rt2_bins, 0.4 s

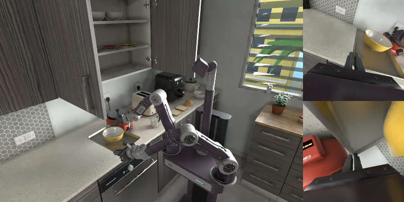R 190 -675 1036, 26 -83 -49, 95 11 31, 7. L 380 -383 1035, 7 -89 -45, -99 -12 10, 9. Camera 899 398 1802, -68 -61 -41, -66 75 -2

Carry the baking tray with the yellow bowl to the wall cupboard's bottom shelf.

0 124 129 129 127 127 127 255 126 128 129 128 129 127 255
